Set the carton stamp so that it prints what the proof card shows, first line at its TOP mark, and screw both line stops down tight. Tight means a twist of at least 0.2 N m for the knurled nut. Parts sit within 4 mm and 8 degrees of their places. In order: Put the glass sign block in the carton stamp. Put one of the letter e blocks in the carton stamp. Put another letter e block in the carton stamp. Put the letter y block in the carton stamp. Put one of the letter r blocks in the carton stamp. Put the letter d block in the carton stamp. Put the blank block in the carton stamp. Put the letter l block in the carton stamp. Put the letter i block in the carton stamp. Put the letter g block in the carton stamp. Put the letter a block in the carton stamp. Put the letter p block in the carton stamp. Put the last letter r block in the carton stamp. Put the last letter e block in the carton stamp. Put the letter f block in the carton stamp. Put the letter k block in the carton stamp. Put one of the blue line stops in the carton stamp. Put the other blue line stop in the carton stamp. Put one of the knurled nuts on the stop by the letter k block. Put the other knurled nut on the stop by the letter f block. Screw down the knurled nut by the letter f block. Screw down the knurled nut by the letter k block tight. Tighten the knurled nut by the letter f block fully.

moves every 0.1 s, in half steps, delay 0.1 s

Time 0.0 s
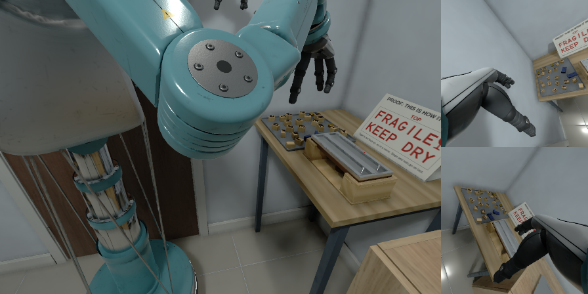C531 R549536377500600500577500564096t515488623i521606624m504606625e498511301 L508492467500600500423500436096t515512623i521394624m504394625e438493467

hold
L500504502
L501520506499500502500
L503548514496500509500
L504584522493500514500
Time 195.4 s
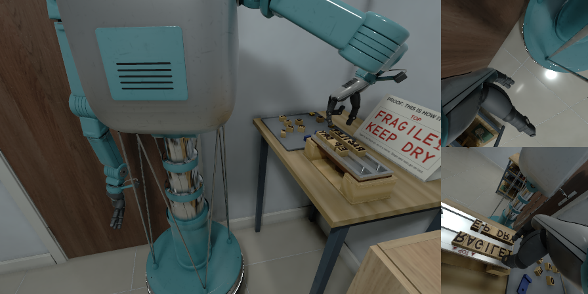C531 R593575422503599489400504508025t515519624i515575626m506543574e575511375 L391674401497557418525421444096t515512623i521394624m504394625e397555420

R479506586508524500500
R481514586508526500500
R481524586506524500500
R482536583506522500500
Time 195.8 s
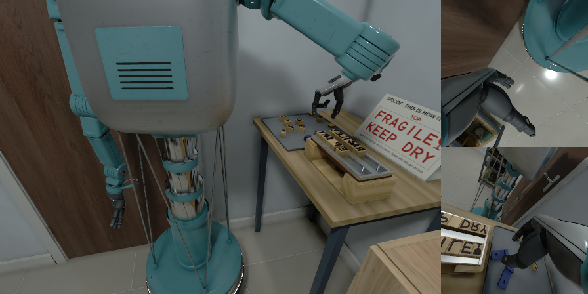C531 R589577441502600493403503526026t515519624i515575626m506543574e577516382 L391674401497557418525421444096t515512623i521394624m504394625e397555420

R481544579506522500500
R480546575506522500500
R482546573506520500500
R484544566506518500500
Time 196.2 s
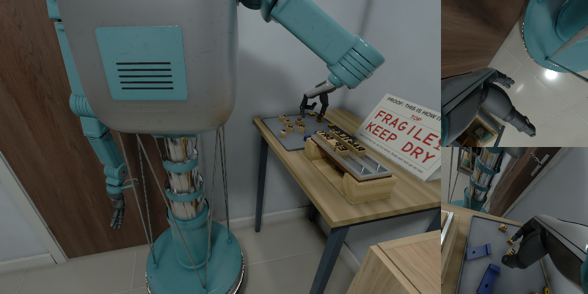C531 R585586458500600497409501541026t515519624i515575626m506543574e577523391 L391674402497557418525421444096t515512623i521394624m504394625e397555420

R487542555506516500500
R492538533504510499500
R495530514
R497518505502502500500
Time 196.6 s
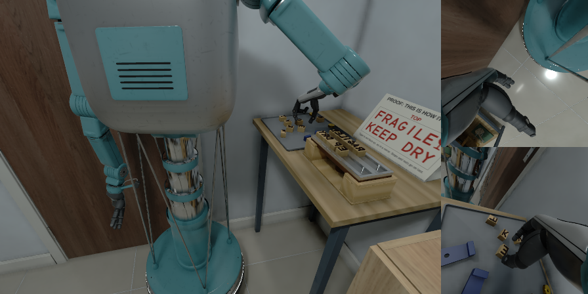C531 R582595468500600499413500549026t515519624i515575626m506543574e576529398 L391674402497557418525421444096t515512623i521394624m504394625e397555420

hold
hold
hold
R501508498
R501514498
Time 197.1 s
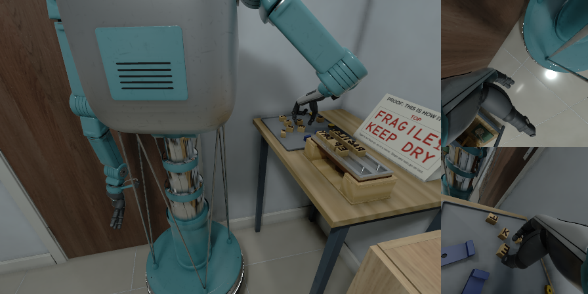C531 R582597468500600500413500550026t515519624i515575626m506543574e575531398 L391674402497557418525421444096t515512623i521394624m504394625e397555420

R500520500
R500520500
R500518498
R500516498
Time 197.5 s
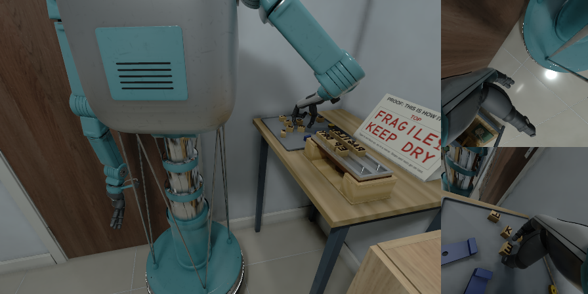C531 R582600468500600500413500550026t515519624i515575626m506543574e574532399 L391674402497557418525421444096t515512623i521394624m504394625e397555420

R500512500
R500508502
hold
hold
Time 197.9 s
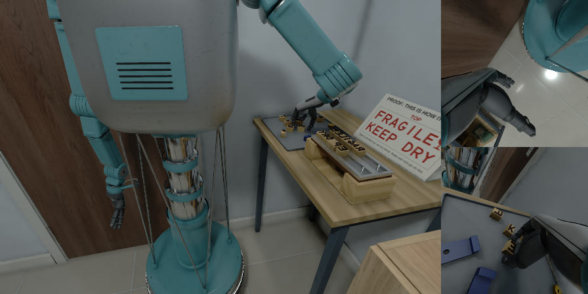C531 R582603468500600500413500550026t515519624i515575626m506543574e573533400 L391674402497557418525421444096t515512623i521394624m504394625e397555420

hold
Rt500506500i500494500
hold
Rt500506500i500494500
Rt500505500i500494500
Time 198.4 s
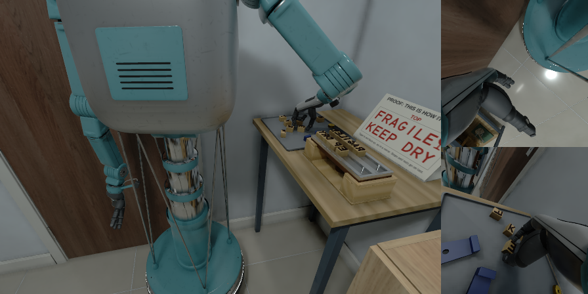C531 R582603468500600500413500550019t515523624i515571626m506543574e573533400 L391674402497557418525421444096t515512623i521394624m504394625e397555420

Rt500504500i500494500
Rt500504500i500494500
Rt500501499i500497499
Rt500507498i501493498m500500499
Rt501512497i502489497m500500497
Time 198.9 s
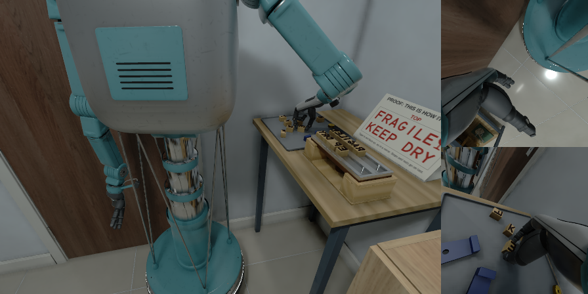C531 R582603468500600500413500550014t515526625i515566626m506543574e573533400 L391674402497557418525421444096t515512623i521394624m504394625e397555420

Rt501514497i502488497
Ri502487497m500500497
Ri502487496m500500497
Rm500500497
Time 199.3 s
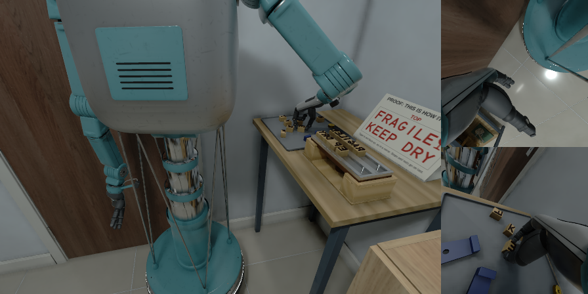C531 R582603468500600500413500550012t515528624i515565626m507544571e573533400 L391674402497557418525421444096t515512623i521394624m504394625e397555420

Rm500500497
hold
R502488500m500500497
R501468498
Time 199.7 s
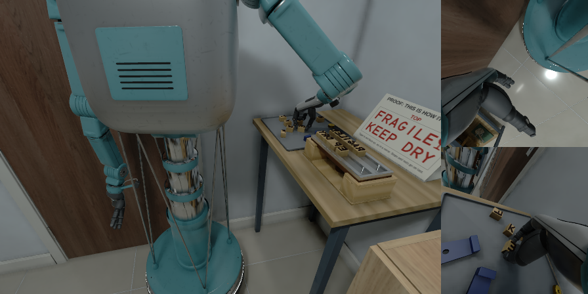C531 R582603468500600500413500550012t515527624i516565625m507544568e573533400 L391674402497557418525421444096t515512623i521394624m504394625e397555420

R502448491500506500500
R503438481498516500500m500500497
R502446468498526500500
R503462462500534500500
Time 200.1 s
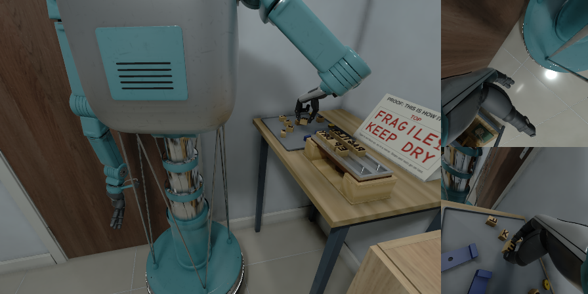C531 R583592465500600500417500556012t515527624i516565625m507544564e574529395 L391674402497557418525421444096t515512623i521394624m504394625e397555420

R502474460500536502500m500501499
R502476458500538502500
R502476458500538500500
R504476458500536500500
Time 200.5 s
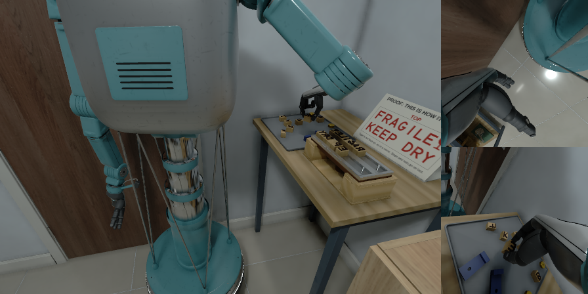C531 R583586457500600500436500577012t515527624i516565625m507545563e568527382 L391674402497557418525421444096t515512623i521394624m504394625e397555420

R504476458500536500500
R504476458500538500500
R506476457500538500500
R506476459500536500500t502513497
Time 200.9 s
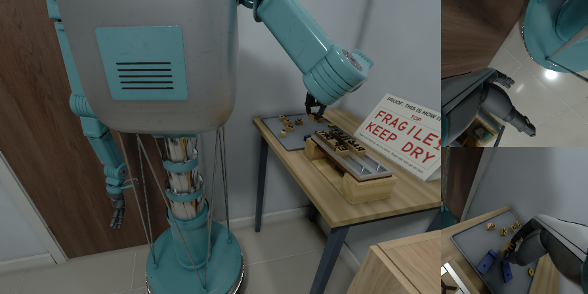C531 R584580448500600500459500591012t515527624i516565625m507545563e558525371 L391674402497557418525421444096t515512623i521394624m504394625e397555420

R504478460500536500500e440506474
R504482458500536500500e433514480
R504488458500536500500
R503494456498536500500
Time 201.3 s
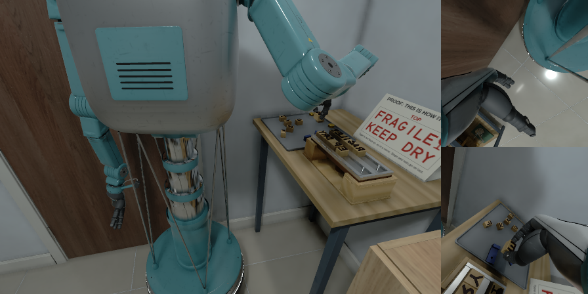C531 R585576439500600500485500599012t516527624i516565625m507545563e545526364 L391674402497557418525421444096t515512623i521394624m504394625e397555420

R502498458500538500500
R504502458500538500500
R504500458500536500500
R504498458500536500500
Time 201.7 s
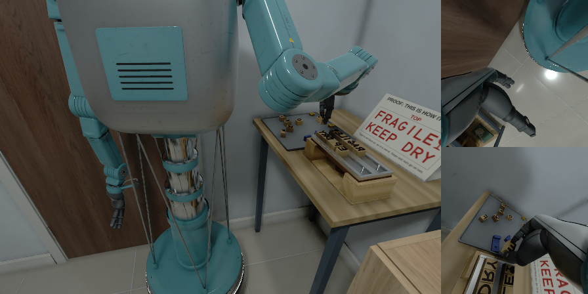C531 R586575429500600500513500599012t516527624i516565625m507545563e533525360 L391674402497557418525421444096t515512623i521394624m504394625e397555419

R504498458500536500500e455480485
R503500456500538500500e462468479
R505502455498538500500e465466478
R504500458500536500500e466468482
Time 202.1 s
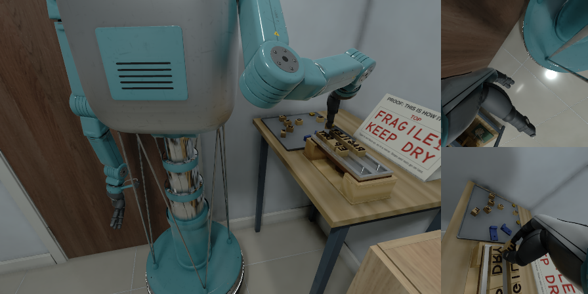C531 R587575420499600500540500592012t516527624i516565625m507545563e523521357 L391674401497557418525421444096t515512623i521394624m504394625e397555420

R504498458500536498500e467468484
R503498456500536498500e468470488 Le500500500
R503498456500536500500e468474490
R504498458500538500500e471476493 Le501498504
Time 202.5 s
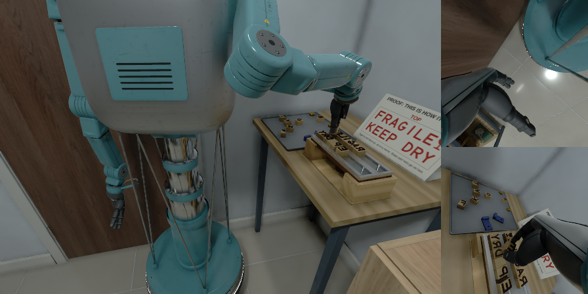C531 R588575411500600500562500578012t516527624i516565625m507545563e516514353 L391674402497557418525421444096t515512623i521394624m504394625e397555419

R504500458500538500500e472480497
R506500457500536500500e473486499
R507500457500536500500e474494503
R507500457500538500500e474498505
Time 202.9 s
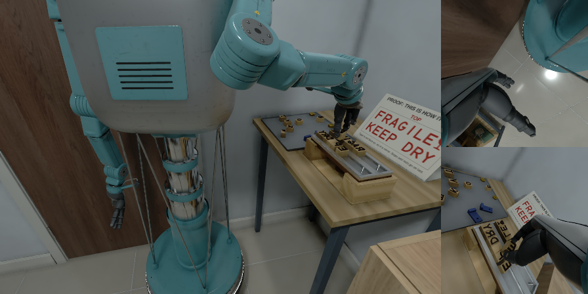C531 R589575402500600500581500558012t516527624i516565625m507545563e510510352 L391674402497557418525421444096t515512623i521394624m504394625e397555421

R505500455500538500500e474498505
R503500456498536499500e475500506
R502500458498534499500e479500505
R501502465500532500500e483500506 Le500500500
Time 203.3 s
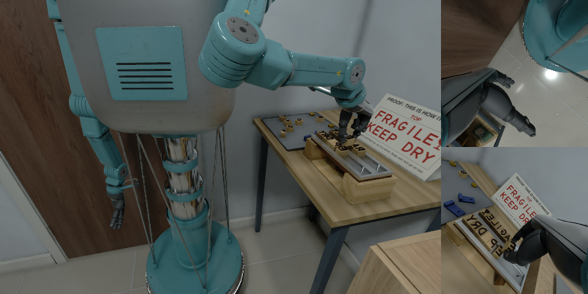C531 R590575392500600500594500534012t516527624i516565625m507545563e504509353 L391674401497557418525421444096t515512623i521394624m504394625e397555420

R502508475500524500500e491504504
R501516487500516500500 Le503498505
R499524496e501510504
R499526502e506504500 Le501500504
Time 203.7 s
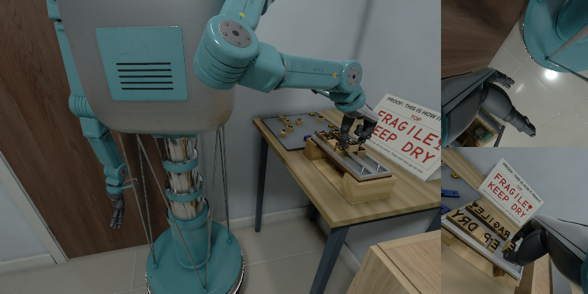C531 R590577388500600501598500518012t516527624i516565625m507545563e502511354 L391674402497557418525421444096t515512623i521394624m504394625e397555419

R499524504
R499520504e508504500
R499516502 Le500500500
R500506500
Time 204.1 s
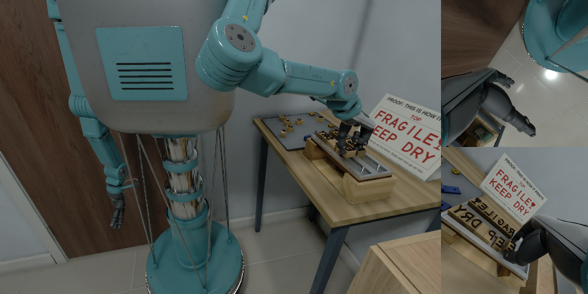C531 R590582388500600500598500519012t516527624i516565625m507545563e503512355 L391674402497557418525421444096t515512623i521394624m504394625e397555419

hold
hold
R500500500
Re503496497
R500502500e507490494
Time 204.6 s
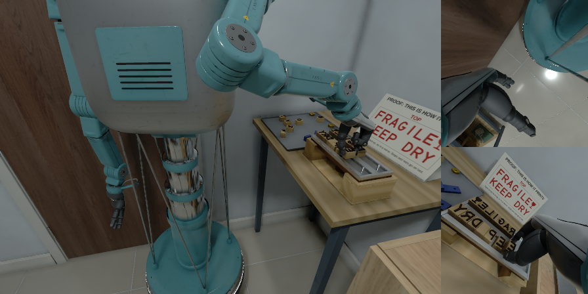C531 R590582388500600500598500518012t516527624i516565625m507545563e503512355 L391674402497557418525421444096t515512623i521394624m504394625e397555420

R500502500
R500506500e507494496
R500508500
R500508500
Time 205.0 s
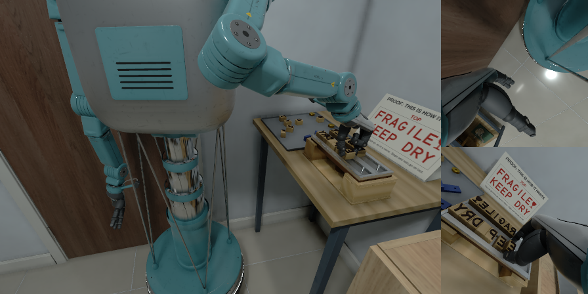C531 R590583388500600500598500519012t516527624i516565625m507545563e505510354 L391674402497557418525421444096t515512623i521394624m504394625e398555421

R500506500e504500499
R499506502
hold
R499500504e502498500
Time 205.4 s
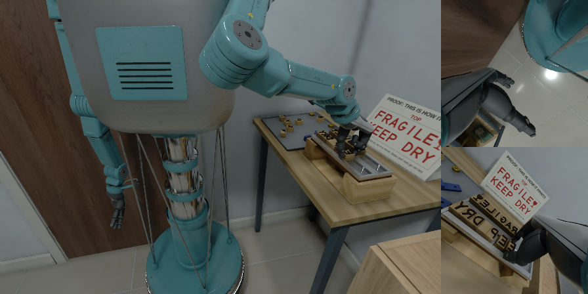C531 R590585389500600500598500519013t516527624i516565625m507545563e505510353 L391674402497557418525421444096t515512623i521394624m504394625e397555420

R497500505 Le499500496
R498500507
R498500507e502500500
R500498506
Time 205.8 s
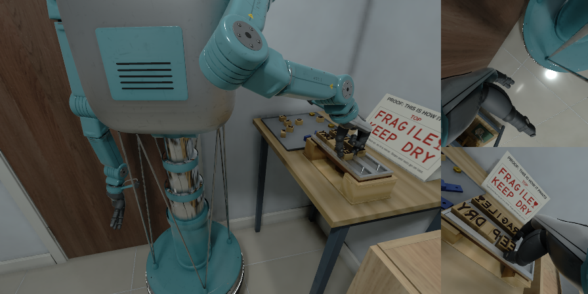C531 R589585390500600500598500519012t516527624i516565625m507545563e505511353 L391674401497557418525421444096t515512623i521394624m504394625e397555420

R500500506
R498500507e502500500
R497500505
hold
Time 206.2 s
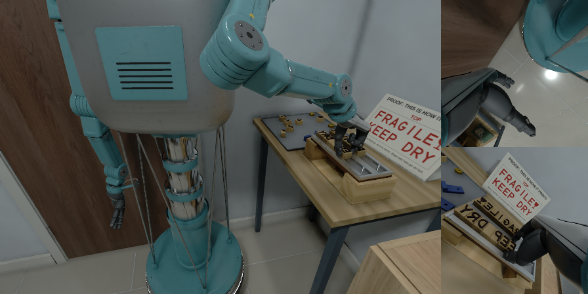C531 R589585391500600500598500519012t516527624i516565625m507545563e506511353 L391674402497557418525421444096t515512623i521394624m504394625e397555420

hold
hold
Rt501507499i501494499
Rt501500500i500499500
Rt500499500i500501500
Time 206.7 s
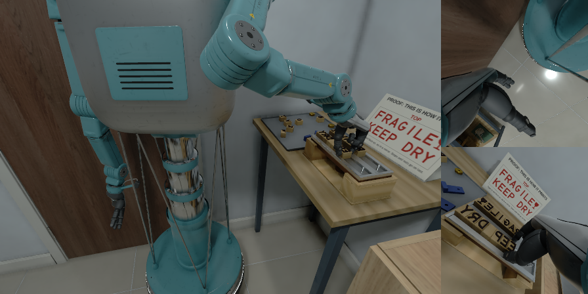C531 R589585391500600500598500519013t516527625i516566626m507545563e506510353 L391674401497557418525421444096t515512623i521394624m504394625e397555420

Rt500498500i500501500
Rt500498500i500502500
Rt500497500i500502500
Ri500503500
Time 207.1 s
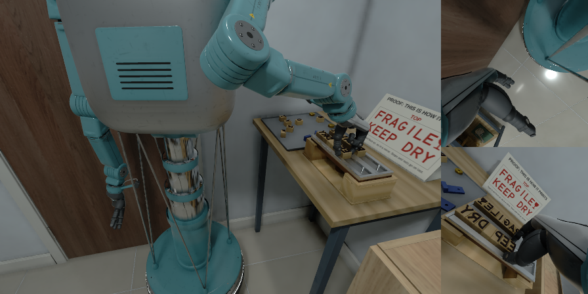C531 R589585391500600500598500519016t516525625i516568626m507545563e506510353 L391674402497557418525421444096t515512623i521394624m504394625e397555420

Rm500500501
Rm500499505
Rm500498507
Rm500498508
Rm500500506
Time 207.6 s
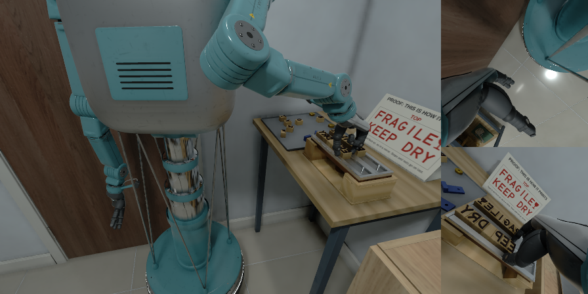C531 R589585391500600500598500519019t516523625i516570626m507544567e506510353 L391674402497557418525421444096t515512623i521394624m504394625e397555420

Rt499500500m500501504
Rm500501503
hold
R500494500
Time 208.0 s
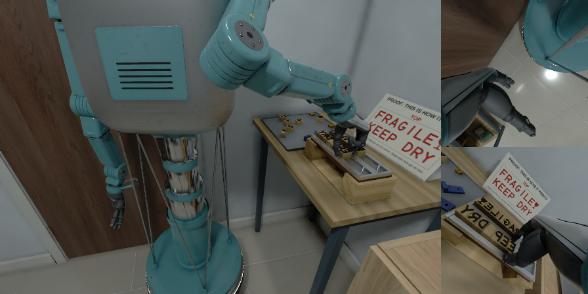C531 R589585391500600500598500519019t515523625i516570626m507543574e506510353 L391674402497557418525421444096t515512623i521394624m504394625e397555420

R500486500
R500478500e492498502
R500470502
R500466506500498500500e488500503
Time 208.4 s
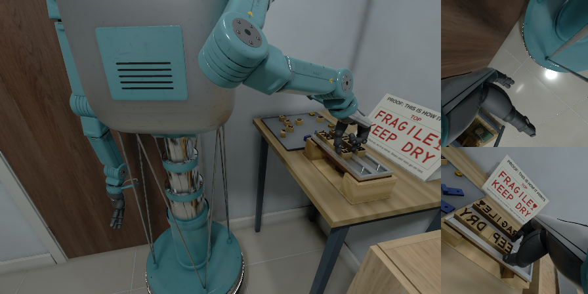C531 R589581391500600500598500518019t515523625i516570626m507543574e505510353 L391674402497557418525421444096t515512623i521394624m504394625e397555420

R497464511500494500500e489502505
R495474514500494500500
R498486507i499500500
R500496502
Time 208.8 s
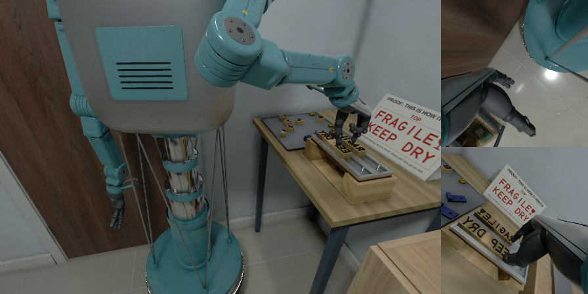C531 R588575393500600500598500522019t515523625i516570626m507544574e503509354 L391674402497557418525421444096t515512623i521394624m504394625e397555420

hold
hold
R489502528500486500500t500496500i500504500e500504502
R479502555500472500500t500495500i500505500
R474502567500464500500e510504499
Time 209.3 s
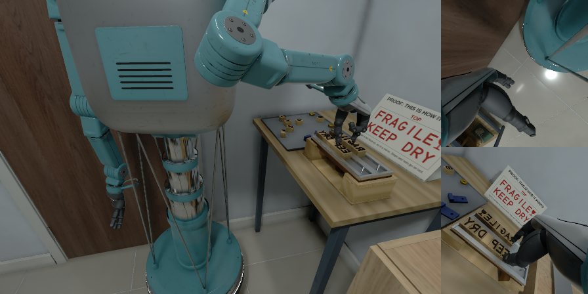C531 R587575395500600500597500525020t515522625i515571626m507544574e503509354 L391674401497557418525421444096t515512623i521394624m504394625e397555420

R472502567500464500500 Le499500494
R470500570500464500500
R470500570500464502500
R470500570500464502500
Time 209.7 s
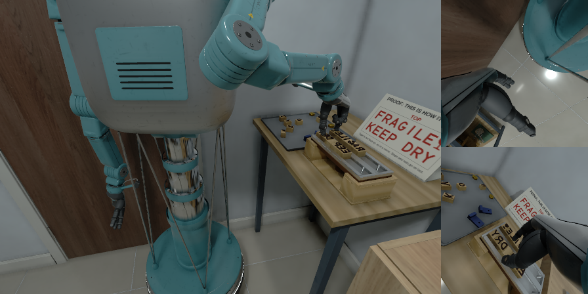C531 R582575410500600500587500550026t515518625i515576626m507544574e506510353 L391674401497557418525421444096t515512623i521394624m504394625e397555420

R468502570502466500500
R468502570502466500500e548504494
R468502570500464502500e566500493 Le500500500
R470506570500464502500
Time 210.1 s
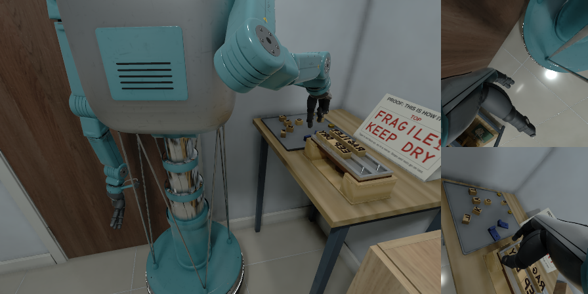C531 R575575425501600500571500570026t515518625i515576626m507544574e514512352 L391674402497557418525421444096t515512623i521394624m504394625e397555419

R472514569500466500500
R472532569500466500500e561534519
R472546567500466502500e570534523 Le500500498
R474554567500466502500
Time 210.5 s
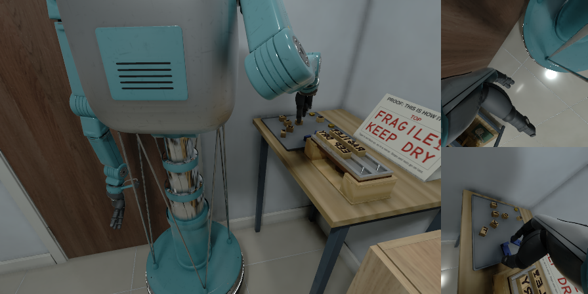C531 R568579440500600500551500586026t515518625i515576626m507544574e527517354 L391674402497557418525421444096t515512623i521394624m504394625e397555421

R474554567500466500500
R476548560502470500500e540544541
R479542549502476500500
R485536531500484500500
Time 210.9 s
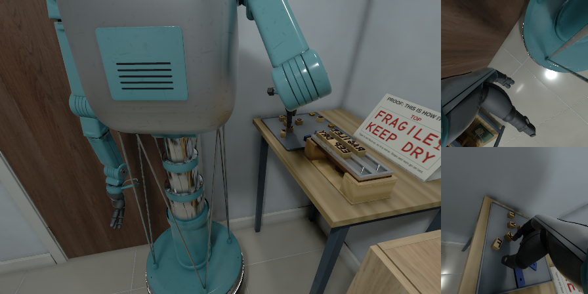C531 R563590454500600500528500596026t515518625i515576626m507544574e539526362 L391674402497557418525421444096t515512623i521394624m504394625e397555420

R493532514
R499520502500498502500
hold
R500500500
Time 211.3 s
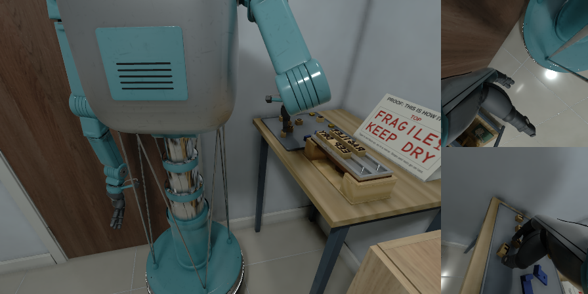C531 R561597458500600500521500598026t515518625i515576626m507544574e541530366 L391674402497557418525421444096t515512623i521394624m504394625e397555420

hold
hold
R500506500
R500514500
R500520500
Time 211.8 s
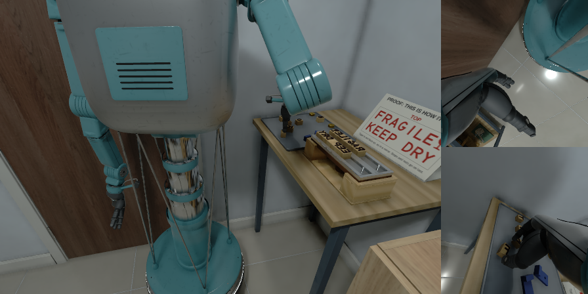C531 R561597458500600500521500598026t515518625i515576626m507544574e542530366 L391674402497557418525421444096t515512623i521394624m504394625e397555420

R500522502
R500520500
R500514500
R500508500
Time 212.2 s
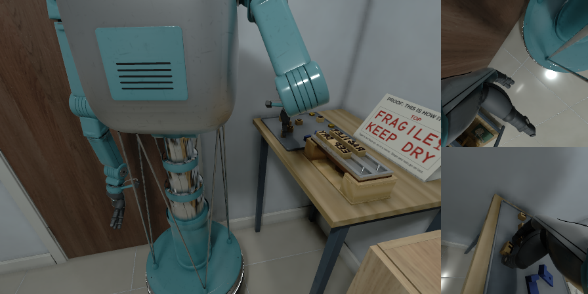C531 R561602458500600500521500598026t515518625i515576626m507544574e541531368 L391674402497557418525421444096t515512623i521394624m504394625e397555420

R500504502
R500502500
hold
hold
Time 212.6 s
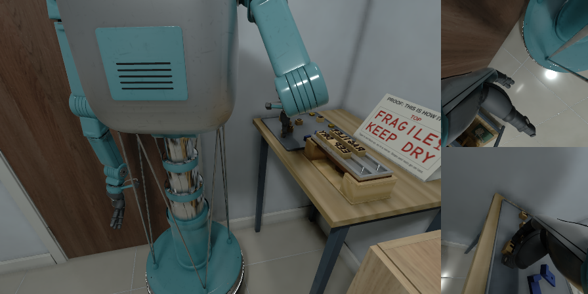C531 R561603458500600500521500598026t515518625i515576626m507544574e541532368 L391674402497557418525421444096t515512623i521394624m504394625e397555420

hold
Rt500505500i500496500
Rt500507500i500493500
hold
Rt500506500i500493500
Rt500505500i500493500
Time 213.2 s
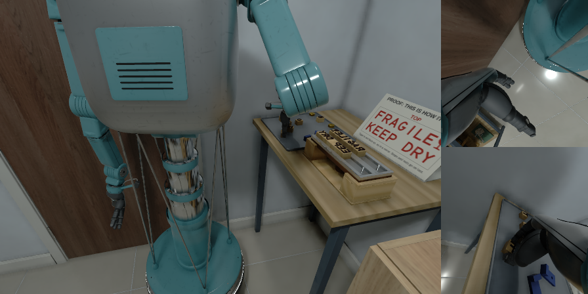C531 R561603458500600500521500598017t515524625i515570626m507544574e541532368 L391674402497557418525421444096t515512623i521394624m504394625e397555420

Rt500505500i500493500
Rt500501499i500497499
Rt501506498i501493498m500500499
Rt501511497i502489496m500500497
Rt501515496i502487496
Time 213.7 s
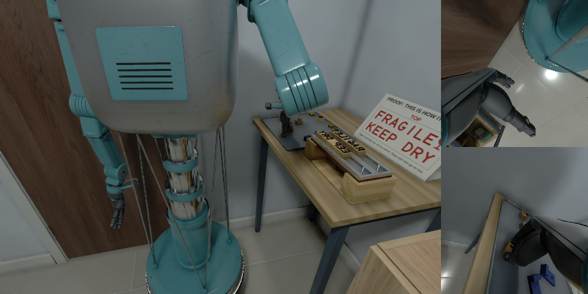C531 R561603458500600500521500598013t515526624i515565626m507544574e541532368 L391674402497557418525421444096t515512623i521394624m504394625e397555420

Rm500500497
Rm500500497
Rm500500497
Rm500500497
hold
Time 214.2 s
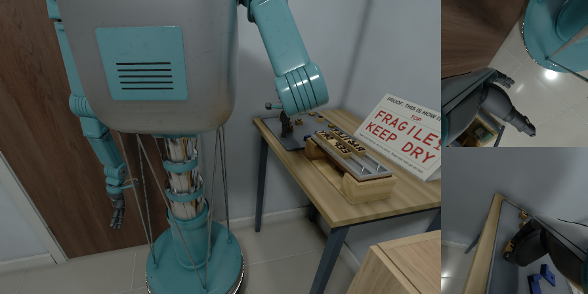C531 R561603458500600500521500598012t515527624i515565625m507544569e541532368 L391674402497557418525421444096t515512623i521394624m504394625e397555420

R500498500m500500497
R498480500
R500460498m500500497
R507442488500506500500
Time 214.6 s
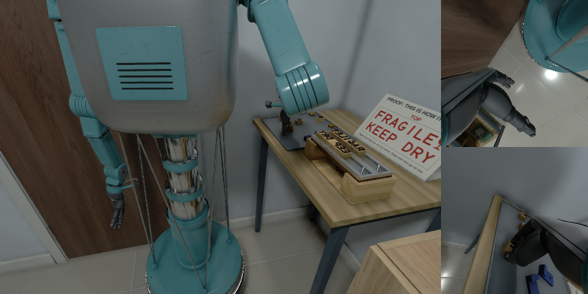C531 R561600458500600500521500598012t515527624i515565625m507544566e541531367 L391674402497557418525421444096t515512623i521394624m504394625e397555420

R516432473500514500500m500501497
R526436456500522500500
R533446444500528500500
R538452439500530500500
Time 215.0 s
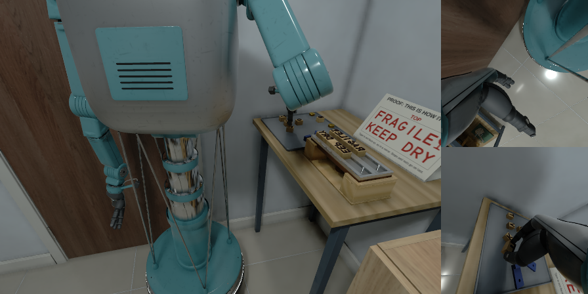C531 R565587451500600500533500594013t515527624i515565625m507545563e539525361 L391674402497557418525421444096t515512623i521394624m504394625e397555420

R539454436500530500500
R539460434500530500500
R538470432500532500500
R540482430498534499500e447476485
